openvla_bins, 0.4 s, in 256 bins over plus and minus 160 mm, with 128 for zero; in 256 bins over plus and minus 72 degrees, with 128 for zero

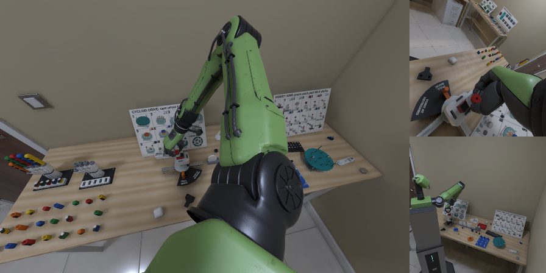R -139 74 673, 2 54 84, -83 48 -29, 20, tips 15 28 124, 24 64 125, 6 63 125, -10 40 66. Base. Head -58 50. Camera 757, 0 -64 -77

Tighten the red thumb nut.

128 128 128 128 128 128 10 129 135 126 127 127 128 128 126 127 128 128 126 128 128 128 128 128
